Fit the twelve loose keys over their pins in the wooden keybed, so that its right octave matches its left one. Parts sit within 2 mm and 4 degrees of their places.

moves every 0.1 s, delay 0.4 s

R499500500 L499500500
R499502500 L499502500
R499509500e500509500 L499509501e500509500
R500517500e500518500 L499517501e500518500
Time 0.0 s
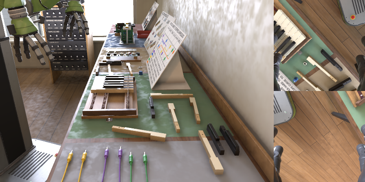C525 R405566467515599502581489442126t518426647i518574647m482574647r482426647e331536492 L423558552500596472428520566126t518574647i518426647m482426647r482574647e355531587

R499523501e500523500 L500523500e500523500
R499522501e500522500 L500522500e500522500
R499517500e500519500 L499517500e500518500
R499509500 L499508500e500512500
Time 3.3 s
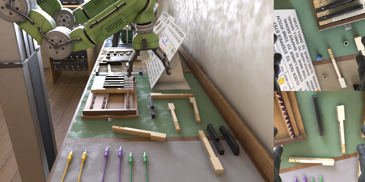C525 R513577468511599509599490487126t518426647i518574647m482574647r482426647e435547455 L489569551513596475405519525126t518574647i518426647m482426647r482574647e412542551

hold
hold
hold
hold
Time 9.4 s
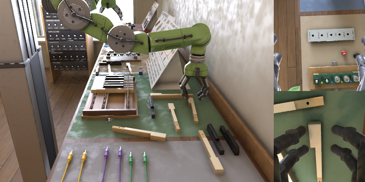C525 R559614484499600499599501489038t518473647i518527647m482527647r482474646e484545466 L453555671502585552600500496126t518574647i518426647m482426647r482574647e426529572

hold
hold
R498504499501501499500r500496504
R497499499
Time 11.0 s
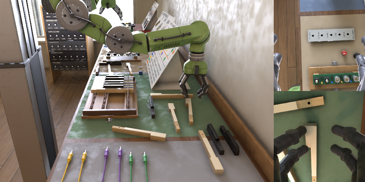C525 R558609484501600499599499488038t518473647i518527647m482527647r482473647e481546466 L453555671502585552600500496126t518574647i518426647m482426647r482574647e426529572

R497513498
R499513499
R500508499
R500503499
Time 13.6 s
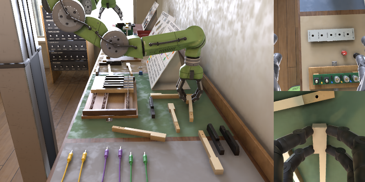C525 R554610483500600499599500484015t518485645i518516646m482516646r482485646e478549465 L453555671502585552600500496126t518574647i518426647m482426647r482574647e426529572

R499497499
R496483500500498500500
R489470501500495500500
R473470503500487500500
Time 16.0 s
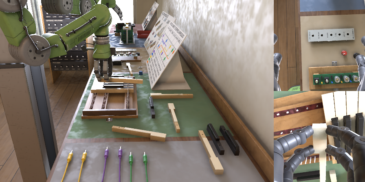C525 R458595494500600500506500600015t518485645i518516646m482516646r482485646e417549431 L452555671502585552600500496126t518574647i518426647m482426647r482574647e426530572

hold
R498505497501499501500t500528485i500457472m500458472
R497509495501498501500
R498508496
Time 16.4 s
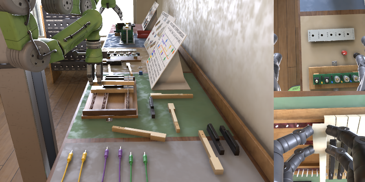C525 R453600495499600500498500600015t518485645i518516646m482516646r482485646e417551429 L453555671502585552600500496126t518574647i518426647m482426647r482574647e426530572

R499505498
R500505500500500499500
R499505500
R499504501
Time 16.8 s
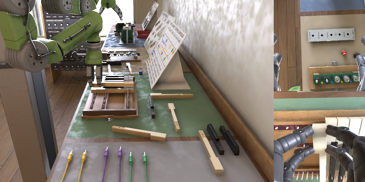C525 R453602494498600501497499600015t518485645i518516646m482516646r482485646e416551428 L453555671502585552600500496126t518574647i518426647m482426647r482574647e426530572

R500502501
R499503500
R499504499
R499506499500500499500
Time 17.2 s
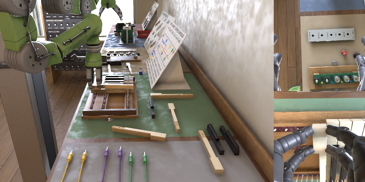C525 R452604494499600500497500600015t518485645i518516646m482516646r482485646e416552427 L453555671502585552600500496126t518574647i518426647m482426647r482574647e426530572

R500507500500501498500
R500505500
hold
hold
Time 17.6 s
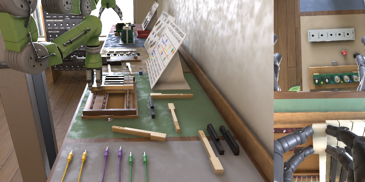C525 R453606494500600501497499600015t518485646i518516646m482516646r482485646e416552427 L453555671502585552600500496126t518574647i518426647m482426647r482574647e426530572

hold
hold
hold
R500500500
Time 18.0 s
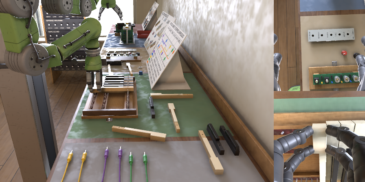C525 R453608494501600501498500600015t518485645i518516646m482516646r482485646e417553427 L453555671502585552600500496126t518574647i518426647m482426647r482574647e426530572

hold
R500500499
R500500499
hold
Rt500522489i500466480m500467481r500533482
Rt500508497i500487495m500487495r500512495
Rt500499500i500500501m500500501r500500501
Rt500499500i500501500m500501500r500499500
Rt500499500i500502500m500502500r500499500
Rt500499499i500502499m500502499r500499499
Ri500502500
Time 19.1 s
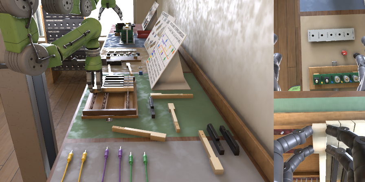C525 R453608494501600501498499600018t518483646i518517646m482517646r482483646e416553427 L453555671502585552600500496126t518574647i518426647m482426647r482574647e426530572

Ri500502500
Rm500501500
hold
hold
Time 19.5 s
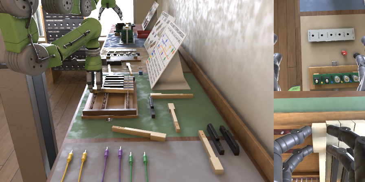C525 R453608494501600501498499600022t518481645i518519646m482519646r482481646e416553427 L453555671502585552600500496126t518574647i518426647m482426647r482574647e426530572

R501485500500499499500t500494501i500509500m500507500r500493500
R506471502500497499500t500493501i500511500r500492500
R522471506500492500500t500494501i500507500
R539481511500486500500i500501501m500503501
R550491510500482500500t500498500
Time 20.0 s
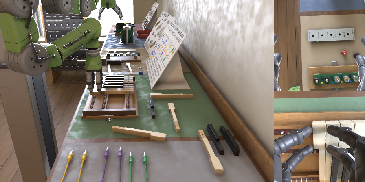C525 R453607494501600500498500600023t518481645i518520646m482520646r482481646e417552427 L453555671502585552600500496126t518574647i518426647m482426647r482574647e426530572

R555497506499481500500t500499500i500499500
R557499499499481500500
R556499493500481499500
R555500488500482499500
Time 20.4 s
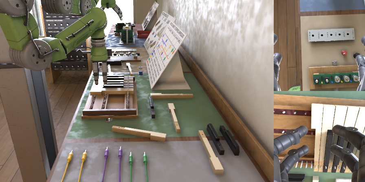C525 R464597498501600501483499599038t518474646i518528647m482527646r482473646e419551440 L452555671502585552600500496126t518574647i518426647m482426647r482574647e426530572

R554500484500483499500
R552500479500484498500
R550500475500484498500
R548501471500484499500
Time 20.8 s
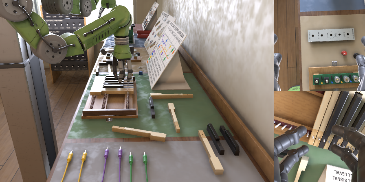C525 R487597497500600501457499590038t518473646i518527646m482527647r482473646e430550453 L453555671502585552600500496126t518574647i518426647m482426647r482574647e426530572

R546500469500484499500
R544500465500485498500
R542499461499486498500
R538499458499486499500
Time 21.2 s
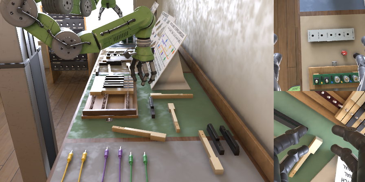C525 R509597488500600501438499578038t518473646i518527646m482527647r482473646e442548458 L453555671502585552600500496126t518574647i518426647m482426647r482574647e426530572

R535500456499486499500e528490493
R532501454500486499500e526490490
R530500453500487499500e526491488
R527500451499487499500e525492486
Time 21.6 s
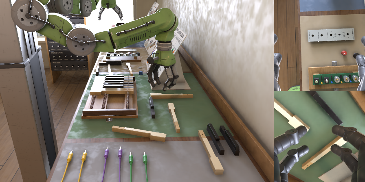C525 R528597473500600502422499563038t518473646i518527646m482527647r482473646e456545458 L453555671502585552600500496126t518574647i518426647m482426647r482574647e426530572

R525499449499487498500e524491484
R522500448499488499500e523490482
R519500448500488499500e523490480
R517500446500488499500e521489479
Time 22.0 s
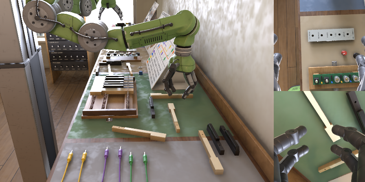C525 R541597454499600502412498547038t518473646i518527646m482527647r482473646e467540453 L453555671502585552600500496126t518574647i518426647m482426647r482574647e426529572

R515500446499488499500
R511500445499489499500
R508500444499489499500
R505500443499489499500
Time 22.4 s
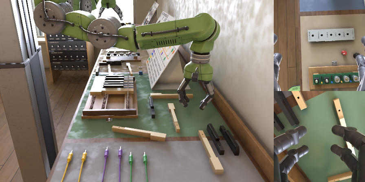C525 R550597432499600502405499530038t518473646i518527646m482527647r482473646e477535445 L453555671502585552600500496126t518574647i518426647m482426647r482574647e426529572

R503501444499489499500
R500508445499489499500
R499516450500490499500
R498523466500493499500
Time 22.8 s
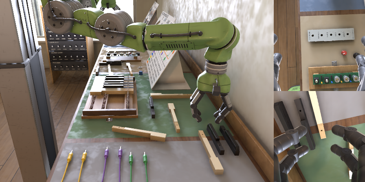C525 R555597409499600502401499514038t518473646i518527646m482527647r482473646e484530434 L453555671502585552600500496126t518574647i518426647m482426647r482574647e426529572

R498524482
R499517495
R500506500499500499500
hold
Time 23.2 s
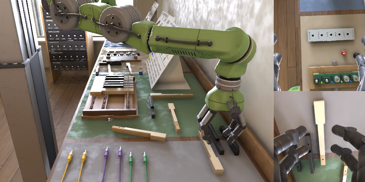C525 R556601387499600502400499499038t518473646i518527646m482527647r482473646e490526423 L453555671502585552600500496126t518574647i518426647m482426647r482574647e426529572

hold
hold
hold
R498499501
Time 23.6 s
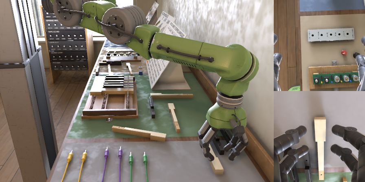C525 R556607385499600502400500498038t518473646i518527646m482527647r482473646e490527422 L453555671502585552600500496126t518574647i518426647m482426647r482574647e426529572

hold
hold
hold
R498508499
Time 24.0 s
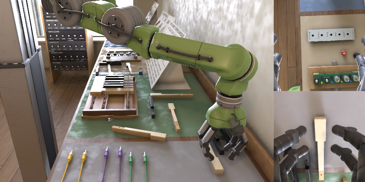C525 R556607385500600502400500498038t518473646i518527646m482527647r482473646e490527422 L453555671502585552600500496126t518574647i518426647m482426647r482574647e426529572

R498517499
R498521499
R499517499
R498513499
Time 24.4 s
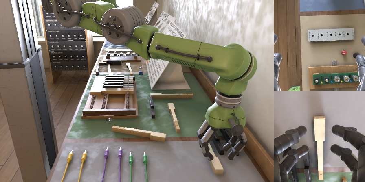C525 R555607385500600501400500498038t518473646i518527646m482527647r482473646e490528422 L453555671502585552600500496126t518574647i518426647m482426647r482574647e426529572

R499508500
R499503501
hold
hold
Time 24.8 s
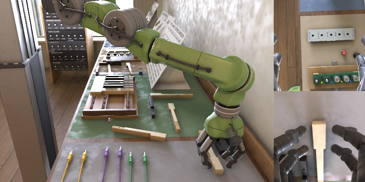C525 R555615384499600502400499498038t518473646i518527646m482527647r482473646e491529421 L453555671502585552600500496126t518574647i518426647m482426647r482574647e426529572

hold
Rt500504500i500495500m500495500r500504500
hold
Rt500504500m500494499r500504500
